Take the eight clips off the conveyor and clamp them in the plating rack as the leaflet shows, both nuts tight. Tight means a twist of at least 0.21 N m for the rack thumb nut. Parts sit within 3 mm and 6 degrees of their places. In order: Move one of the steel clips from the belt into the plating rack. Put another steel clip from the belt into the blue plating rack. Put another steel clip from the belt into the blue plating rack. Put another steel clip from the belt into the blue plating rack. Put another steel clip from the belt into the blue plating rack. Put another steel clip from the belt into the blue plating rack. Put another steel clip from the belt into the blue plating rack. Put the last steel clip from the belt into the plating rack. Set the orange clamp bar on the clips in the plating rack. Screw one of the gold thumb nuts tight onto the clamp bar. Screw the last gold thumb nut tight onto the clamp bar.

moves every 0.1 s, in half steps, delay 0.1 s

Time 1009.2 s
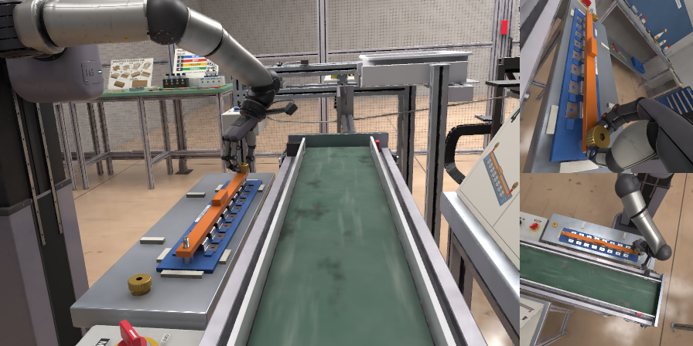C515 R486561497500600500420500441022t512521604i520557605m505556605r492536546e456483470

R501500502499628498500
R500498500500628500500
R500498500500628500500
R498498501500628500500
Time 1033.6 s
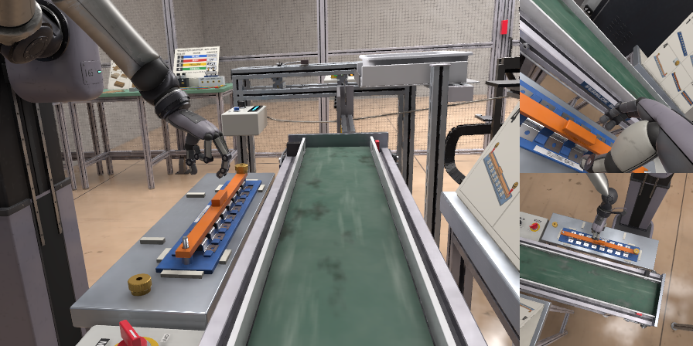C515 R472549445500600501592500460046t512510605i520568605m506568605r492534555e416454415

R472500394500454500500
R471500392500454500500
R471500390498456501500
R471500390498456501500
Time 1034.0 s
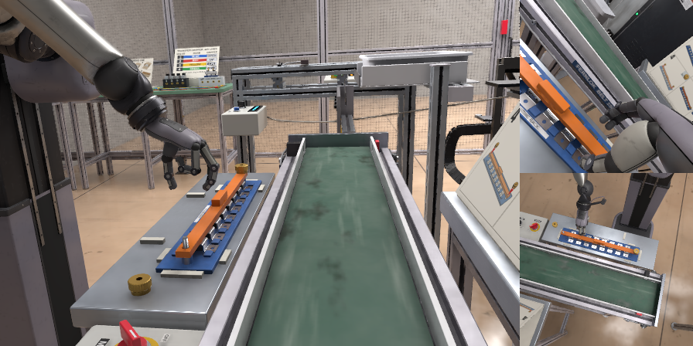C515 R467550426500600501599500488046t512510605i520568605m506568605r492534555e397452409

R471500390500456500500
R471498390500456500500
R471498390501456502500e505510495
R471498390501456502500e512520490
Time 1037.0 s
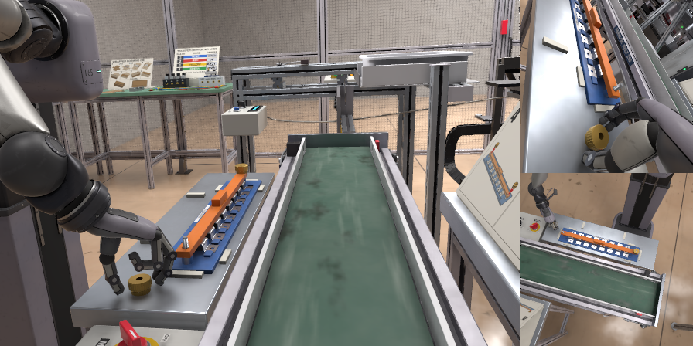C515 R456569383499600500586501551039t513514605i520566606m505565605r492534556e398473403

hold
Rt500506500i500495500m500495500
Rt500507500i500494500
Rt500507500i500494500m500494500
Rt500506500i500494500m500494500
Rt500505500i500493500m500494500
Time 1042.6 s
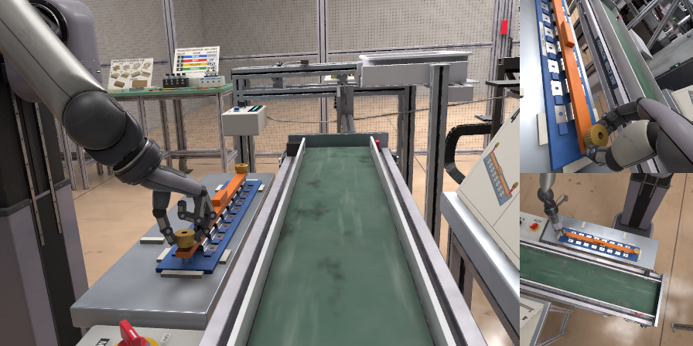C515 R470560398500600500594500534022t513521605i520557605m505556605r492536547e403462407

R501500502498628501500e482498497
R501500502498628501500
R501500502499628502500m500494498r500501500
R501500502500628500500
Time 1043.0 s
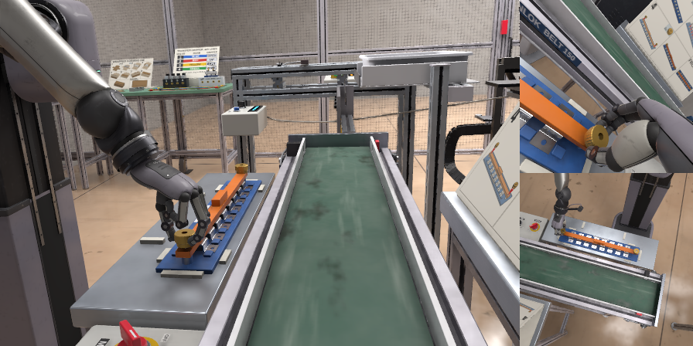C515 R469560398500600500590500456022t512521605i520557605m505556605r492536547e399460406

R501498502498628501500
R501498502498628501500
R501500502498628501500
R503500503498628501500
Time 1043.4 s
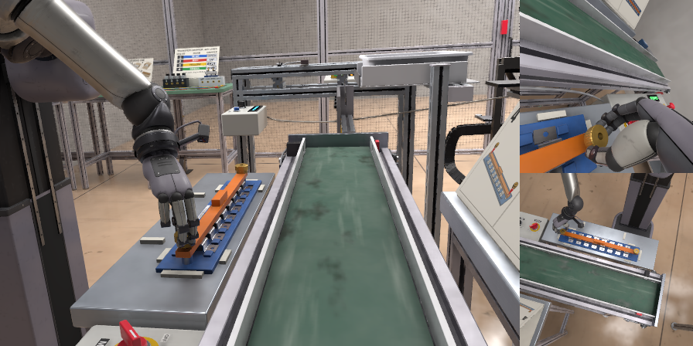C515 R469560398500600501530501405022t513521605i520557605m506556605r492536547e409463408

R503500503498628501500
R503500503500628500500
R502500501500628500500
R502500501500628500500
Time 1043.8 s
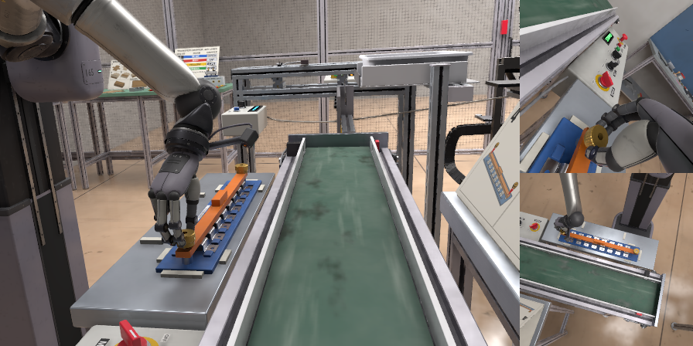C515 R469560398500600500453500412022t512521605i520557605m506555605r492536547e424466415

R502500501500628500500
R502500501500628500500
R502500501500628500500t505519494i498492498
R502500501500628500500
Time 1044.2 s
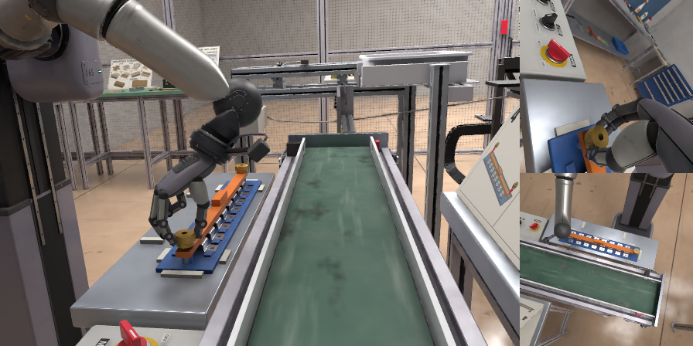C515 R469560398500600500404500473023t512521605i520556605m505556605r492536547e431475419

R502500501499628498500
R502500501499630498500
R500500500499630498500
R500500500499628498500
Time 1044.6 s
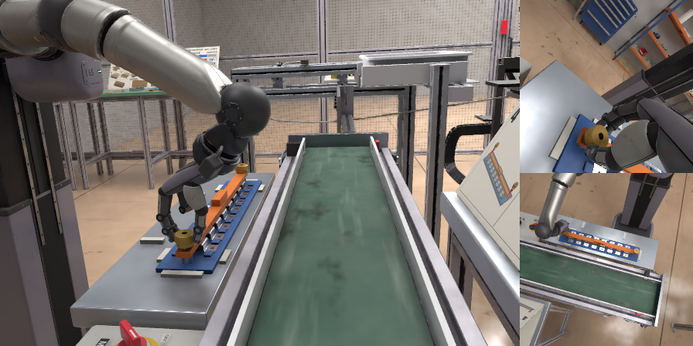C515 R470560399500600500414500551023t514522605i520557605m505556605r492536547e433485419

R500500500500628500500e431508449
R499500498500630500500
R499498498499630498500
R499498498499630498500
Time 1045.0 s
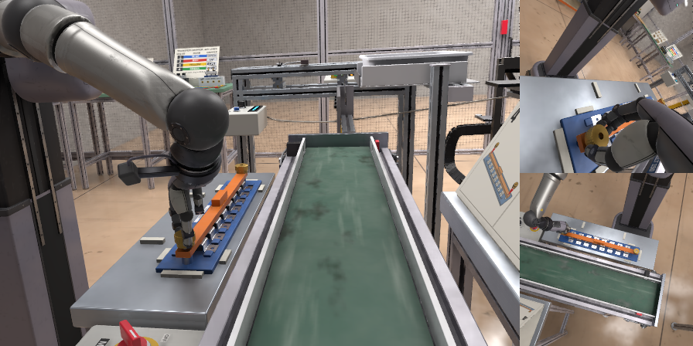C515 R470560398499600500476500597023t514522605i520557605m505556605r492536547e422486411

R498500501499622498500
R501498502501584498500
R501498502501542498500
hold
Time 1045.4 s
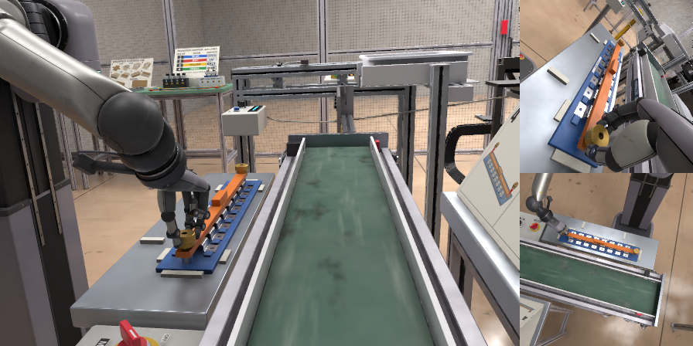C515 R470560398500600500546500589023t514522604i520558605m505557605r492536547e402483403

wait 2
R501500502t501514496i499493498m500495498
Rt500505499i500497499m500498499
Rt500499500i500501500m500501500
Rt500498500i500502500m500502500
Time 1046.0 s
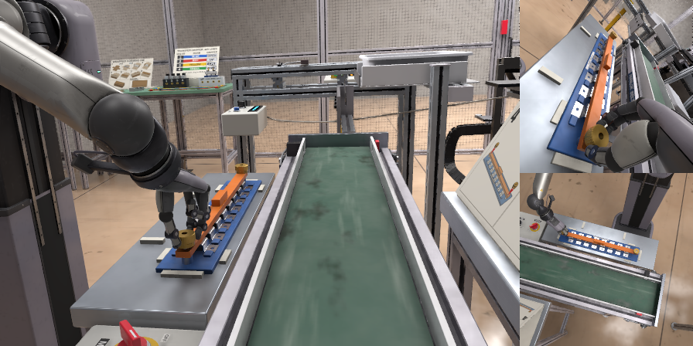C515 R470560398500600500551499586025t513520605i520558605m505557605r492536547e401483403

Rt501497500i499504500m500504500
Rt501496500i500504500m500505500
Rt500495500i500504500m500505500r500498504
Rt499497500r500499504
Rr500499504
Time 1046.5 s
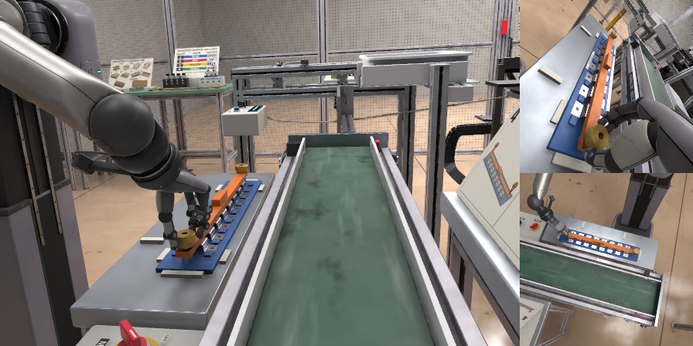C515 R470560398500600500551500586033t514516605i520562605m505562605r492536548e401483403

Rr500499504
R499498502500494500500r500499504
R499498502498456501500
R501498502498414501500r500500502
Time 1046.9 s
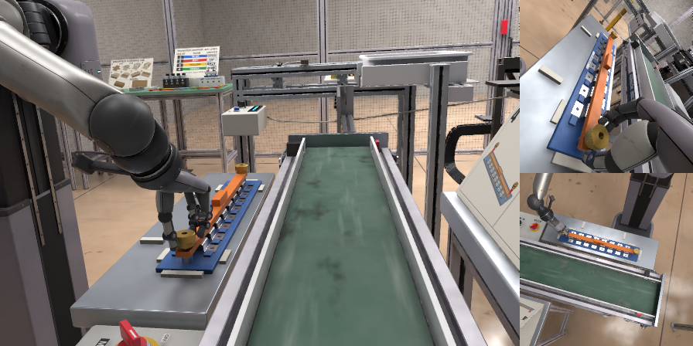C515 R470560398500600500551500586036t513515605i520564605m505564605r492534553e401483403

R501498502500384500500
R501498504500374500500
R501498504500370500500
R499498504500370500500
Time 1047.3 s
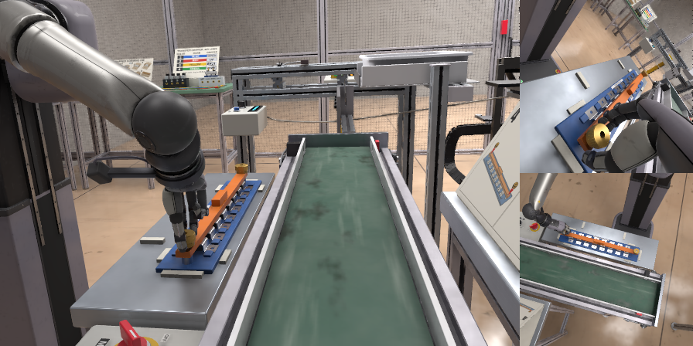C515 R470560398501600500491500600036t513515605i520564605m505564605r492534555e418486409

R497498505499370502500
R497496503499372502500
R499496502499372502500
R498496501498372501500
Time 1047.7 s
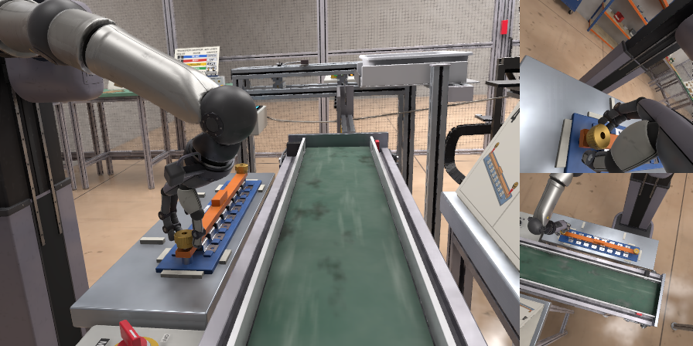C515 R470560398501600500422500562036t513515605i520564605m505564605r492534555e431488418

R498498501500372500500
R498498501500372500500
R499498502500372500500
R499498502500372500500
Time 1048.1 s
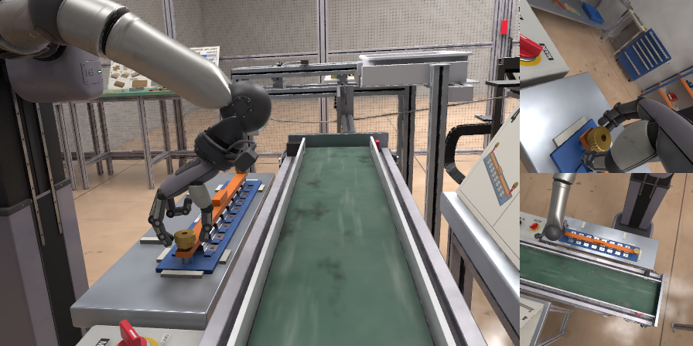C515 R470560398500600500401500487036t513515605i520564605m505564605r492534555e431480418

R497498503500372500500
R499498502500372500500
R499498504500372500500
R499498504499372498500e420482461
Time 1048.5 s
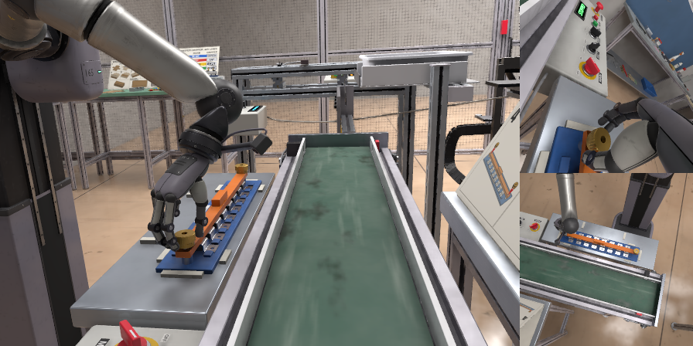C515 R470560398500600500441500419036t513515605i520564605m505564605r492534555e423472413

R499498504499372498500
R499498502499372498500
R499498502500372500500
R497498503500376500500e372538468
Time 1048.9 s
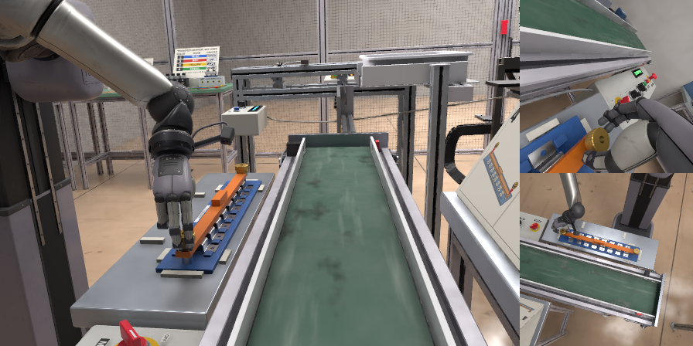C515 R470560398500600500518500402036t513515605i520564605m505564605r492534555e408469406

R499498502500386500500
R502502506499398498500e420530490
R504502507499406498500e480478502
R501500504499404498500
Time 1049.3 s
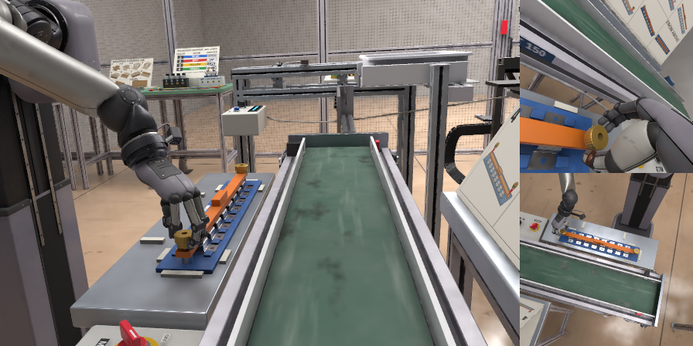C515 R469560398499600501579501438036t513515605i520564605m505564605r492534555e388476402

R499496496498400499500
R503494495499392498500
R506494500499386498500
R505496509502378499500
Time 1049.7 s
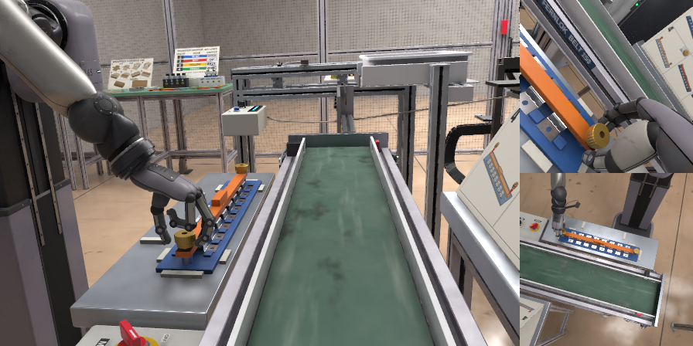C515 R469561397500600499600500496036t513515605i520564605m505564605r492534555e400459407

R499498511502374501500
R495498505501372504500e574552518
R495498504501372502500
R497498505501372502500
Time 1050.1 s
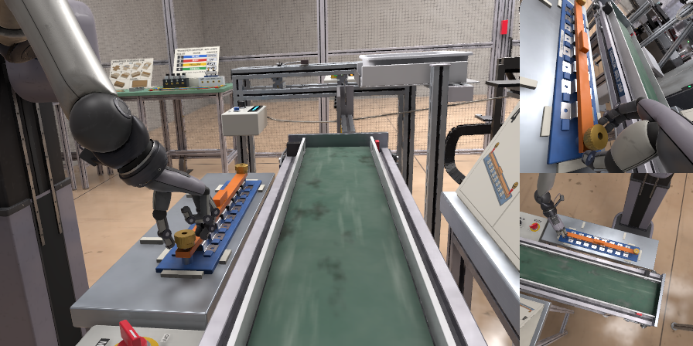C515 R470560398501600499574500568036t513515605i520564605m505564605r492534555e418461413

R497498505501372502500
R499498504501400502500
R499498504502444501500
hold
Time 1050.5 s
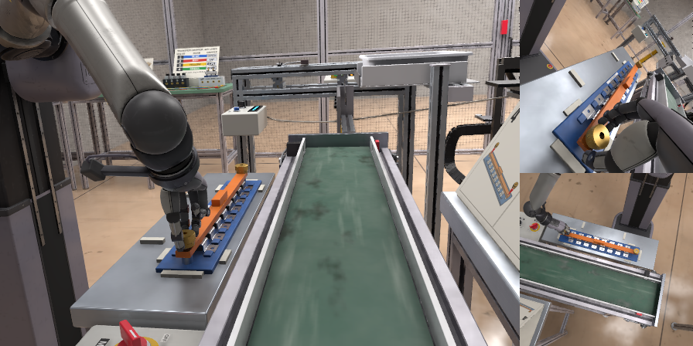C515 R470560398500600499506501600036t513515605i520564605m505564605r492534555e429473417

hold
hold
R499498502t500501500i500499500m500499500
Rt500505500i500495500m500495500
